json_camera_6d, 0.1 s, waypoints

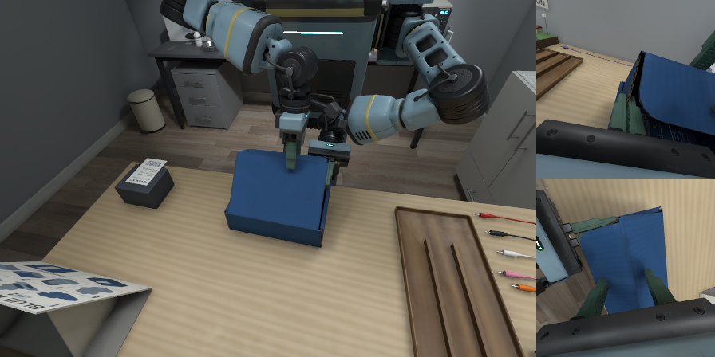R 64 -53 640, 2 83 56, -28 54 -79, 59. L 146 11 666, -22 82 -52, -97 -14 19, 2. Base. Camera 602, -7 -71 -70
{"right": {"position": [0.064, -0.053, 0.640], "rotation": [0.959, 0.141, -0.245, -0.282, 0.539, -0.794], "gripper": 0.059}, "left": {"position": [0.146, 0.011, 0.666], "rotation": [-0.084, -0.547, -0.833, -0.971, -0.143, 0.191], "gripper": 0.002}, "base": [0.000, 0.000, 0.000]}

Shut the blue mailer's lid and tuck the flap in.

{"right": {"position": [0.064, -0.054, 0.644], "rotation": [0.961, 0.143, -0.235, -0.275, 0.518, -0.810], "gripper": 0.059}, "left": {"position": [0.145, 0.010, 0.663], "rotation": [-0.080, -0.543, -0.836, -0.972, -0.142, 0.186], "gripper": 0.003}, "base": [0.000, 0.000, 0.000]}
